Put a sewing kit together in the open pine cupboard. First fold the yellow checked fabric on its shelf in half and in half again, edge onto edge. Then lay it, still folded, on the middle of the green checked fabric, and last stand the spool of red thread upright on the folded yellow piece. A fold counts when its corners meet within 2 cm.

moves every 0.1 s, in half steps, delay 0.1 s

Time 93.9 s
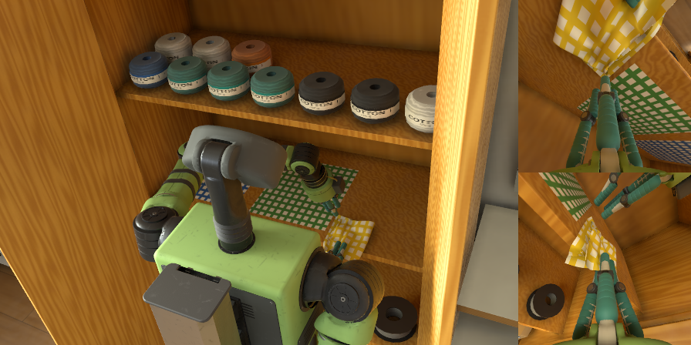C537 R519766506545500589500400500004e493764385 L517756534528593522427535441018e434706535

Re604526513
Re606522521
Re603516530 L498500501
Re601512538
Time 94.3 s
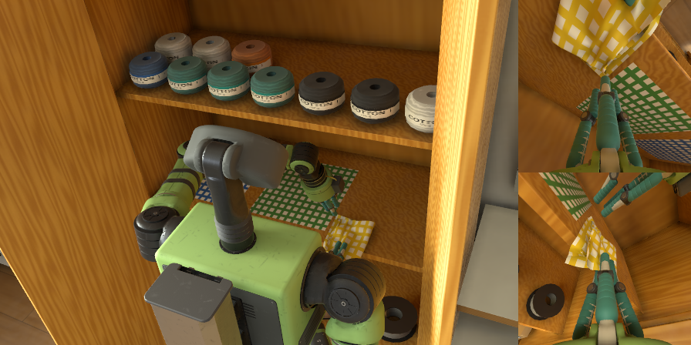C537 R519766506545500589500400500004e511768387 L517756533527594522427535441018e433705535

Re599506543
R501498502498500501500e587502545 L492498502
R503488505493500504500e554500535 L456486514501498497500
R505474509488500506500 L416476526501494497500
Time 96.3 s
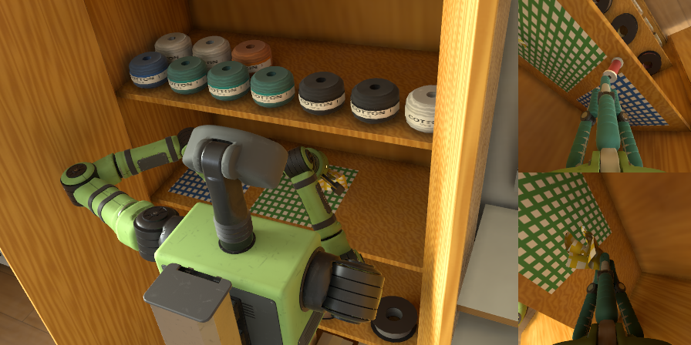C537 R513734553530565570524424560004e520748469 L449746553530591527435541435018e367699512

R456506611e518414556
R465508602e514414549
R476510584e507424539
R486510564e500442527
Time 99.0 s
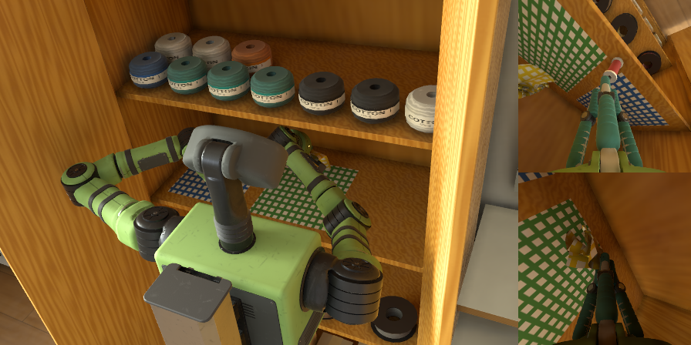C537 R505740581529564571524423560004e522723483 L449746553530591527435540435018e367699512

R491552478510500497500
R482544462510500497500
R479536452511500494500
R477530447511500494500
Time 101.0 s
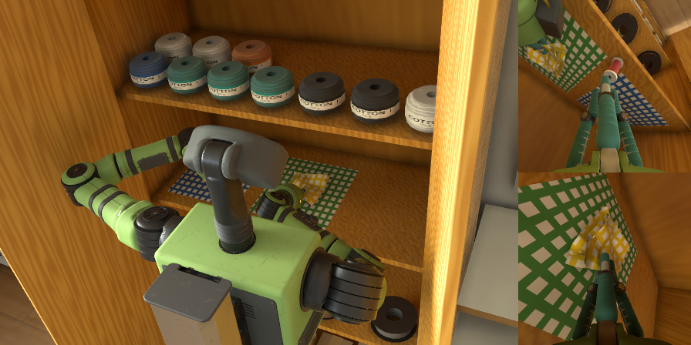C537 R496762561532550581518413546004e528748468 L449746553530591527435540435018e367699512

hold
hold
hold
hold
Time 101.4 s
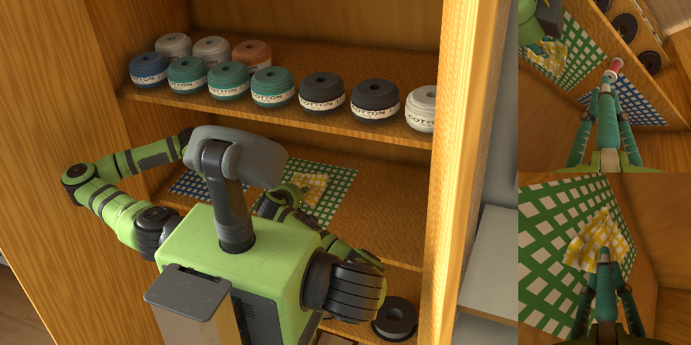C537 R496762561532550581518413546024e528748468 L449746553530591527435540435018e367699512

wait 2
R494502489
R489500474
R483500459
R479498450
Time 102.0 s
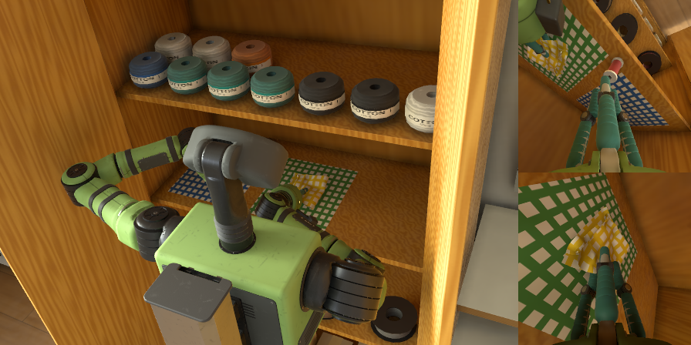C537 R495762559532550581518413546024e528749467 L449746553530591527435540435018e367699512

R478494446502500499500
R482488444504500498500
R487484448
R489484456504502498500
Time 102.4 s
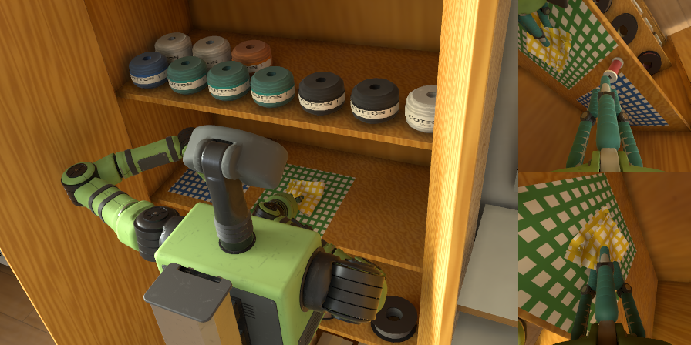C537 R491761550532549581518413545024e528752464 L449746553530591527435540435018e367699512

R492490472504502498500
hold
hold
hold
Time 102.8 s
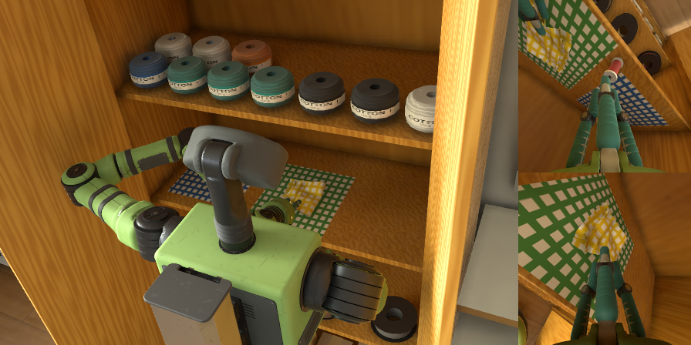C537 R490759544533547582517412544024e528754462 L449746553530591527435540435018e367699512

R512494489498502501500 L517500498500502500500
R525490478496504502500 L535500493500504500500
R540484464495506503500e531500491 L559502487500508500500
R549482456493508504500 L576504485501512502500
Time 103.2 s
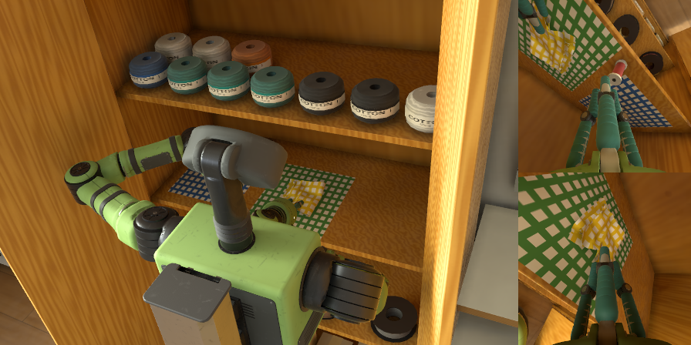C537 R492758541534548581519412544024e529754461 L453746552531591526434541436018e369699514

R553480454492508502500 L585510485503514501500
R551482455490508503500 L587516486503514501500e569508550
R543486462493508504500 L587522486503514501500
R533488469495506503500 L587522489503514501500
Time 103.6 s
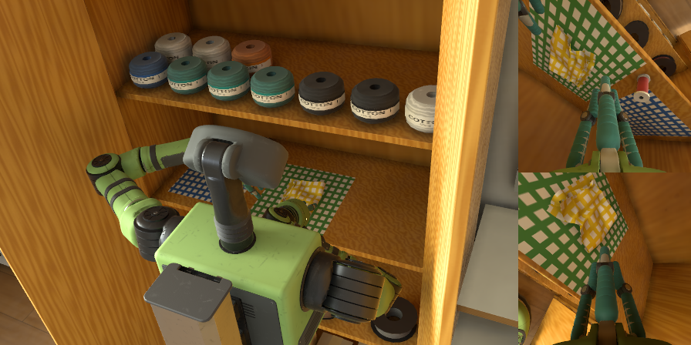C537 R502755533536553577522415548024e535754459 L468749550532591525429541442018e379701523

R520492483 L581520491503512501500
L572520492500512500500
L557516493500510500500
R498500501500502500500 L542512494
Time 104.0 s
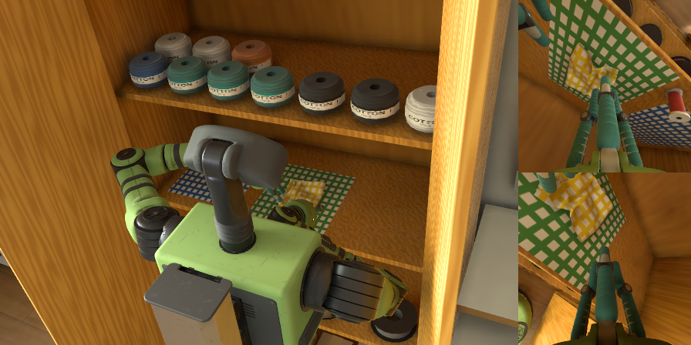C537 R505753530537554575524416549024e538755457 L482752548533592523424540448018e392703530

L526506498502504499500
R499500498
hold
hold
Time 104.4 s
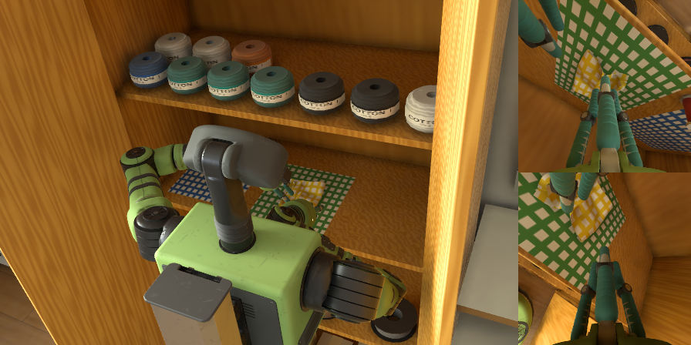C537 R505753530538554575525416548024e538755457 L487753548534591523423541451018e397705532

hold
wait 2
L502502504496490502506
L504502507494482505500
L508504511492472506500
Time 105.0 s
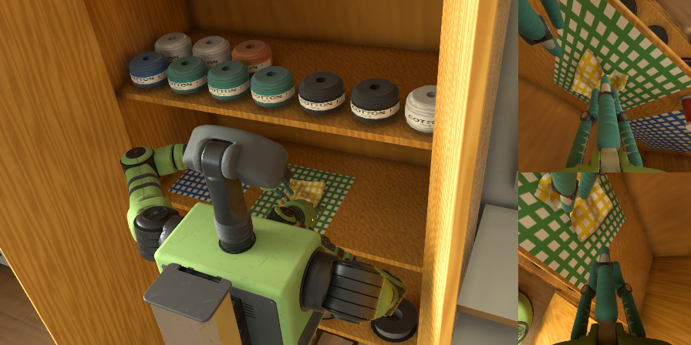C537 R505753530538554575525416548024e538755457 L487754548533592523425540448023e398705532

L511504512491466509500
L512506514489462510500
L512506514489460510500
L513506516489460510500
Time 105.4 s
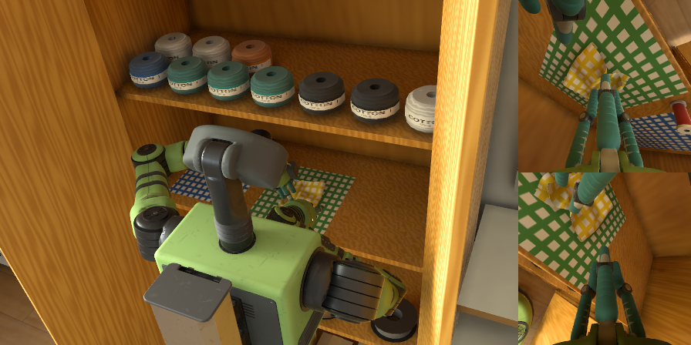C537 R505753530538554575525416548024e538755457 L488754550523595523435532431024e404705534

L513506516489460510500
L512506514489462508500e547490507
L511506512489466508500e541490506
L509504509492472506500e533496503
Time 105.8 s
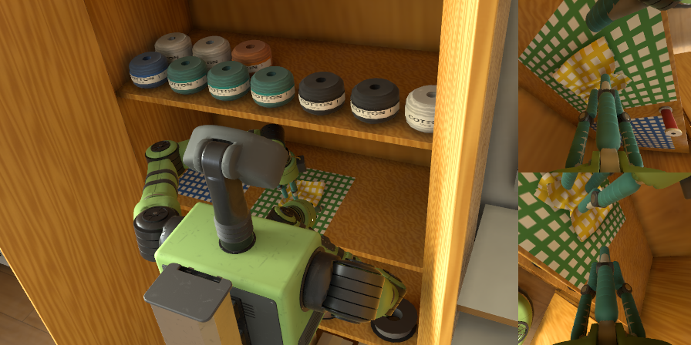C537 R505754530538554575525416548024e538755457 L491756553512597520453524415024e413704535

L507504505494478505500e530500502
L505514504
L501528502
L497534499
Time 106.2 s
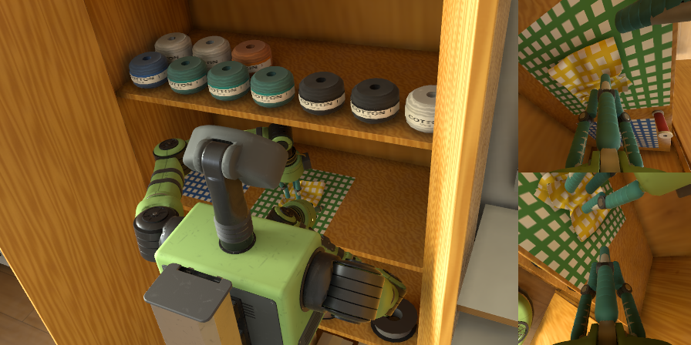C537 R505754530538554575525416548024e538755457 L492757554507598518463519409024e418704536

L496534493500500500500
L496528493
L497520495
L499514498
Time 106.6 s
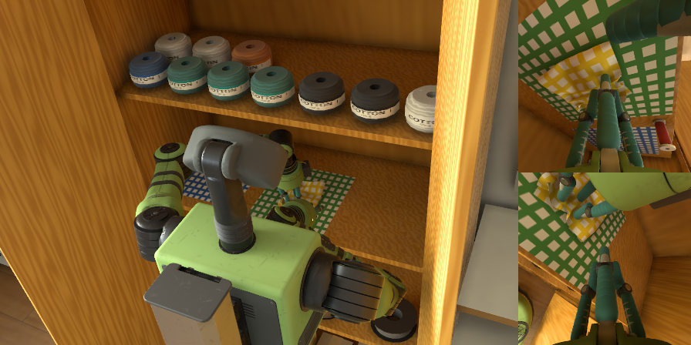C537 R505753530538554575525416548024e538755457 L491763553507598518463519409024e418707536

L499510498
hold
hold
hold
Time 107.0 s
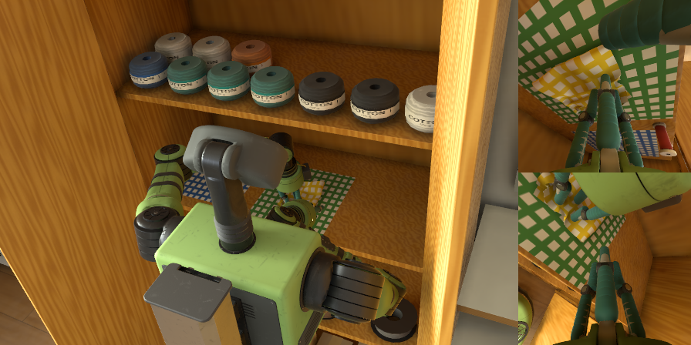C537 R505753530538554575525416548024e538755457 L491765553507598518463519409024e418708535

hold
L500500500500500500514
hold
hold
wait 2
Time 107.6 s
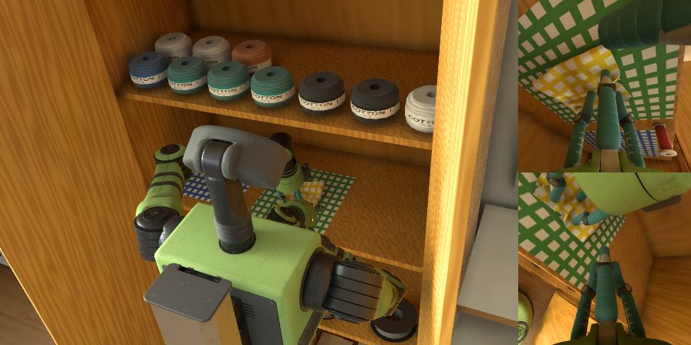C537 R505753530538554575525416548024e538755457 L491765553507598518463519409038e418708535

hold
L498496501497500495500
L498492501493500483500
L491488500489500474500
L484488499488500468500
L479492499490500472500
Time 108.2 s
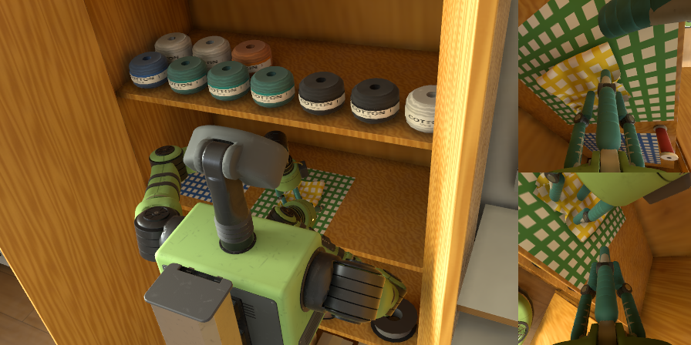C537 R505753530538554575525416548024e538755457 L491763553515598514465519408038e413708535

L479498499493500481500
L481502499
L489506501
L494508501
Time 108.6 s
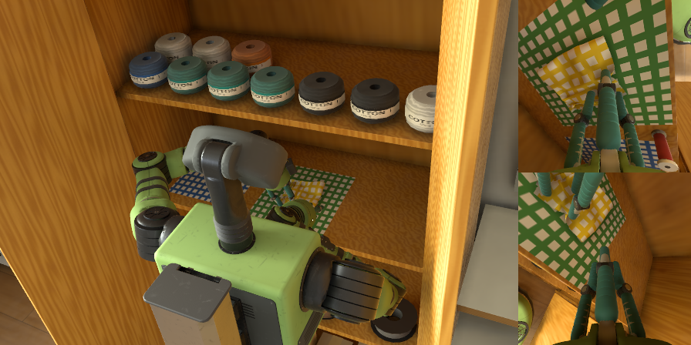C537 R505753530538554575525416548024e538755457 L487763553527596510467519407038e403710533

hold
L498500501
L500488500
L504474500
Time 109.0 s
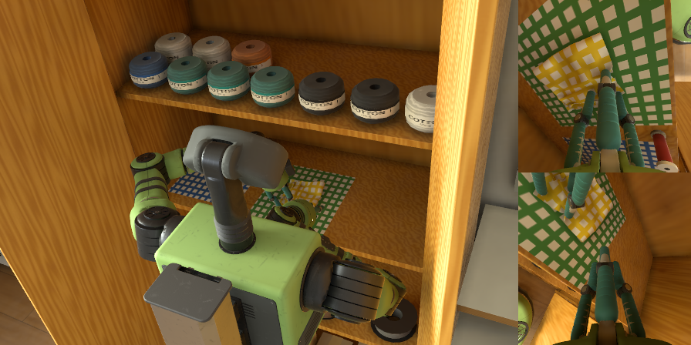C537 R505753530538554575525416548024e538755457 L486764553527596509467518407038e402710532

L515458503
L520454503
L517468502
L507486501
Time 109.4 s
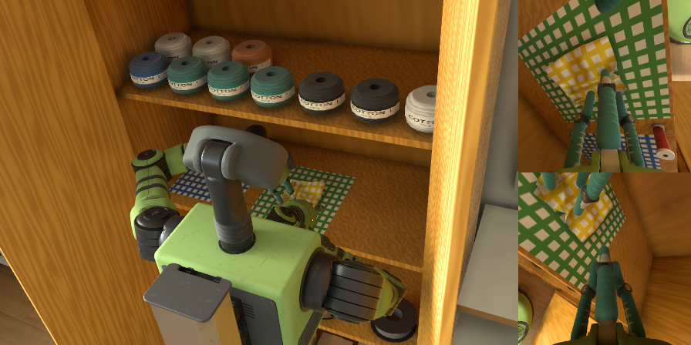C537 R505753530538554575525416548024e538755457 L488757553528596509467519407038e404708533

hold
hold
hold
L499500498493498495500
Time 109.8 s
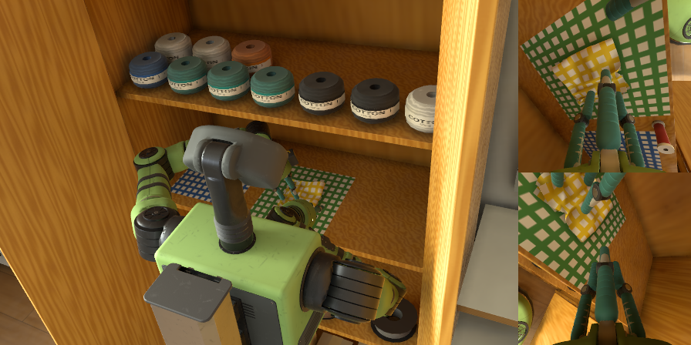C537 R505753530538554575525416548024e538755457 L489756553527596509467518407038e405707534

L496502497485498488500
L494502497476496481500
L491502496472494476500
L490502494469494475500
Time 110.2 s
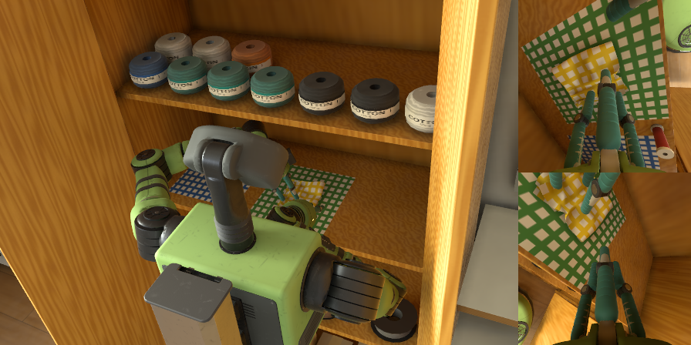C537 R505753530538554575525416548024e538755457 L489756553533594502469513406038e403709533

L492502493469494475500
L492502493468494474500e468516485
L492500493468494474500e470514486
L491500496469494475500
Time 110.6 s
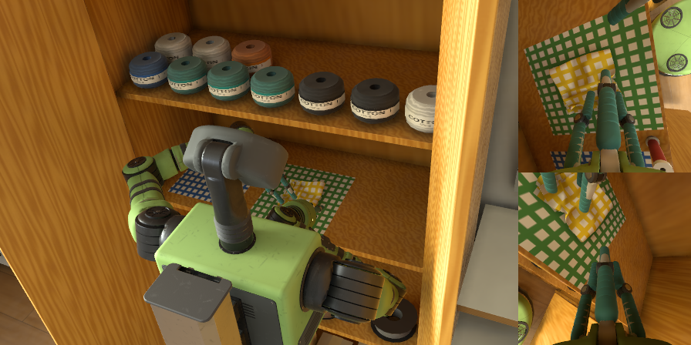C537 R505753530538554575525416548024e538755457 L487756552547587487474499403038e397712530

L491498496473496478500
L493500495476496481500
L495500496481496485500
hold
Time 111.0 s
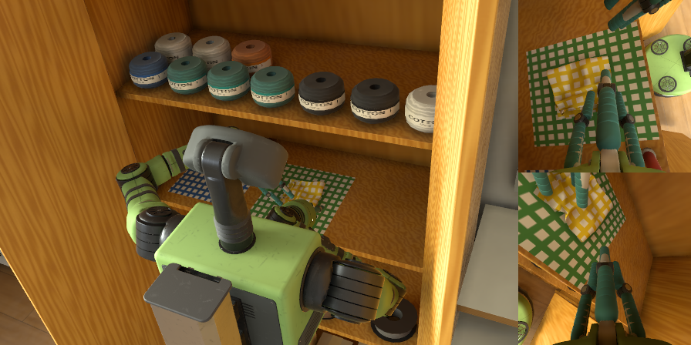C537 R505754530538554575525416548024e538755457 L486756551560576474476486404038e393715528

L500500500495500496500
hold
L500500500
hold
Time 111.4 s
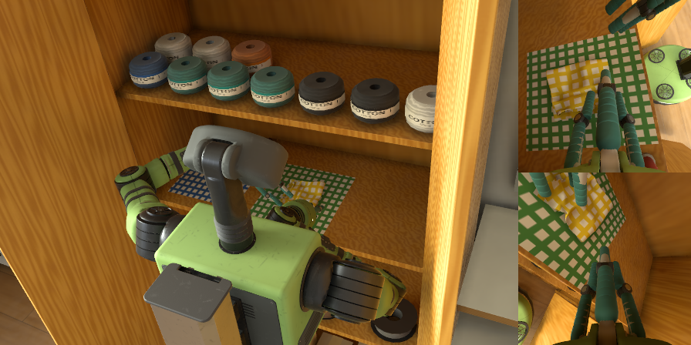C537 R505753530538554575525416548024e538755457 L485756551563572471476482405038e392716527

R500498500 L499498498501500502537
R495488494505500497500 L490496498505500509500
R489474488511500494500 L481492494509500518500
R483462480516500492500e487504500 L469486492515498524500
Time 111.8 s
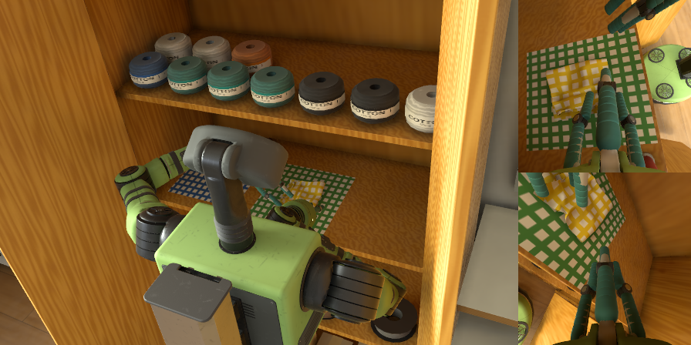C537 R505753530538554575524416548024e538755458 L485756550562573471476483404051e392716527

R481456476518500491500e475510495 L463482490518498531500
R480454474518500491500e468516490 L457484491520498535500
R481454476518500491500e467518488 L454488490519500537500
R483458480516500492500e467518488 L451496492519500537500
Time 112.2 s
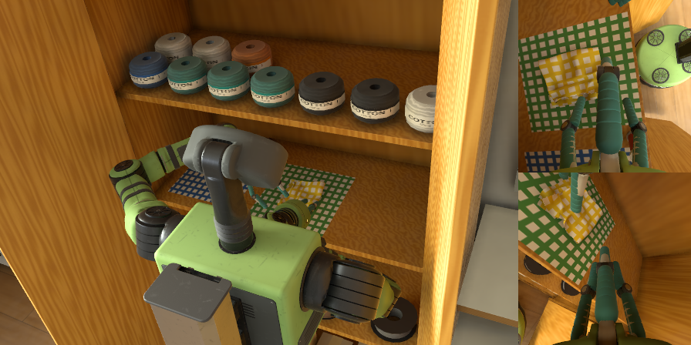C537 R501746526540544580520410539024e534756457 L479753549548585480480489403075e390710528

R486466482514500493500e468516487 L450502490521498536500
R490478489e479512491 L450508490521498536500
L450512490520498535500
R499496498 L452512491518500534500
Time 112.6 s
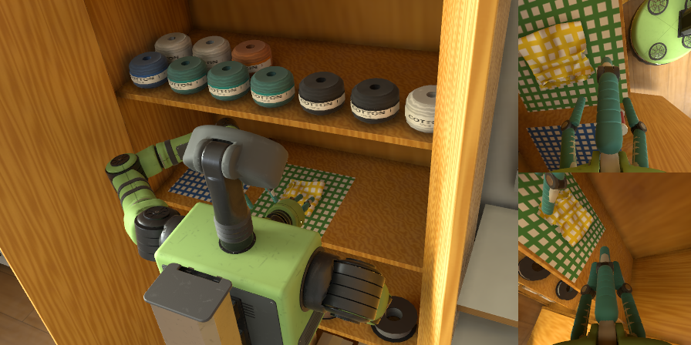C537 R499739523542535584516406531024e529759455 L470753547528596492482497402075e389706528

L458512493516500530500
R500500500 L466510495513500525500
L476508497511500517500
L486504498506500511500
